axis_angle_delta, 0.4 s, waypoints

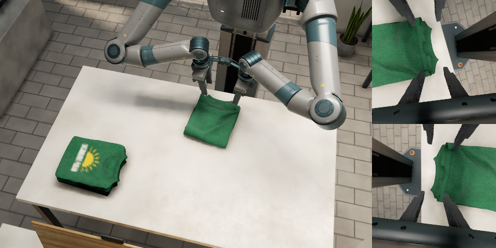R 260 -66 84, -12 12 -98, 99 2 -12, 51. L 261 75 88, -12 -11 -99, -99 1 12, 51. Base. Camera 1282 241 1405, -51 -20 -84, -37 93 0

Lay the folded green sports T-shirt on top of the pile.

right position: 0.6 -0.1 -5.9; rotation: -0.02 -0.99 -0.12 9.2; gripper: 5.8
left position: 0.6 0.0 -5.7; rotation: -0.02 -0.99 0.12 8.9; gripper: 5.8
base: 0.0 0.0 0.0
